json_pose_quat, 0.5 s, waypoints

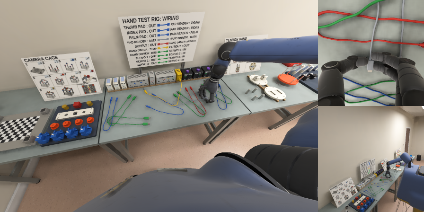R 590 -476 2, 0 0 -100, 100 6 0, 8, tips 0 -18 158, 15 9 160, -15 16 160. Base. Head -12 52. Camera 128 -23 617, 60 -12 -79, -21 -98 0
{"arm": {"position": [0.590, -0.476, 0.002], "rotation": [0.000, 0.685, 0.728, -0.002], "gripper": 0.008, "thumb": [0.000, -0.018, 0.158], "index": [0.015, 0.009, 0.160], "middle": [-0.015, 0.016, 0.160]}, "base": [0.000, 0.000, 0.000], "head": [-0.208, 0.907]}

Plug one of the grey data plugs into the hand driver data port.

{"arm": {"position": [0.590, -0.476, 0.006], "gripper": 0.000, "thumb": [0.000, -0.011, 0.154], "index": [0.015, 0.003, 0.157], "middle": [-0.015, 0.010, 0.157]}}
